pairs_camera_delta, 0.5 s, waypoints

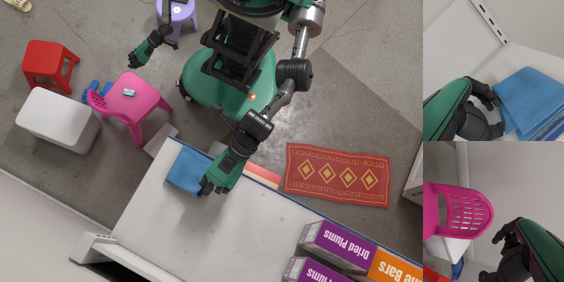R -362 -374 1779, -78 0 62, -22 94 -27, 34, tips 15 13 125, 15 80 126, 7 43 74, -10 40 66, -21 39 60. L 5 104 1032, -12 39 91, 62 -69 38, 26, tips 15 -26 124, 24 -67 126, 6 -67 125, -10 -40 66, -21 -39 60. Camera 2189, 2 -28 -96

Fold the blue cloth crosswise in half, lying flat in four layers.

R: position x=+0 y=+0 z=+0 grip=+1 index index_x=+0 index_y=+1 index_z=+0 middle middle_x=+0 middle_y=+0 middle_z=+0 ring ring_x=+0 ring_y=+0 ring_z=+0 little little_x=+0 little_y=+0 little_z=+0 | L: position x=-1 y=+6 z=+17 rotation rx=+0.7 ry=-1.0 rz=-4.5 thumb thumb_x=+0 thumb_y=+0 thumb_z=+0 index index_x=+0 index_y=+0 index_z=+0 middle middle_x=+0 middle_y=+0 middle_z=+0 ring ring_x=+0 ring_y=+0 ring_z=+0 little little_x=+0 little_y=+0 little_z=+0
